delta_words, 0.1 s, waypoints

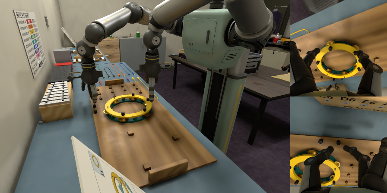R -251 358 733, -1 100 3, -51 -3 86, 25, tips 0 -23 144, 23 103 129, 0 20 146, -23 101 131. L 29 317 708, 0 100 3, -4 3 -100, 99, tips 0 59 145, 23 -103 129, 0 -58 147, -23 -102 129. Base. Camera 1239, 0 43 90, 100 0 0

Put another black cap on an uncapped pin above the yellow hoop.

R down 1 away 1 cw 1 close 1t500500500i500500500m500500500r500502498 L right 12 near 12 tipaway 0 open 1t500501500i500500501m500500500r500500500
